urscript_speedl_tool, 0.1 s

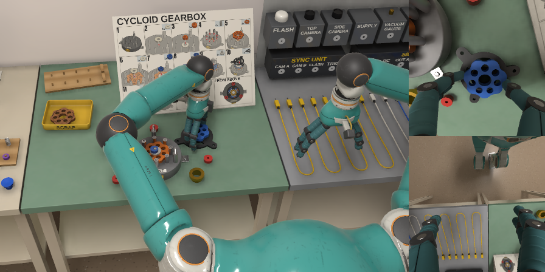R 333 875 817, 0 100 0, -99 0 -13, 126, tips 0 -75 146, 12 74 147, -12 74 147. L 17 1051 1021, -1 100 -2, 36 3 93, 76, tips 0 52 144, 12 -29 147, -12 -53 147. Base. Camera 1081, 3 72 69, 100 -4 0

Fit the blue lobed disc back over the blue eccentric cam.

speedl(in_tool([0.000, 0.000, 0.000, 0.00, 0.00, 0.00]), a=5) # right
rq_move(0) # right
set_thumb([0.000, 0.000, 0.000]) # right
set_index([0.000, 0.000, 0.000]) # right
set_middle([0.000, 0.000, 0.000]) # right
speedl(in_tool([0.000, -0.001, -0.034, 0.00, 0.00, 0.00]), a=5) # left
rq_move(131) # left
set_thumb([0.000, 0.000, 0.000]) # left
set_index([0.000, 0.000, 0.000]) # left
set_middle([0.000, 0.000, 0.000]) # left
set_base([0.000, 0.000, 0.00])
